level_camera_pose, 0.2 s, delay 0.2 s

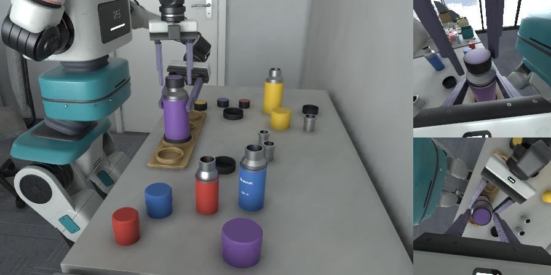R -90 296 1012, 0 100 0, 99 0 14, 69. L -93 370 1006, -27 50 -83, -95 0 31, 75. Base. Camera 501, 0 43 90, 100 0 0
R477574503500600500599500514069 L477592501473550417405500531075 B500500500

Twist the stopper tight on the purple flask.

R478574503500600500561500579069 L477593502473550418405500531065
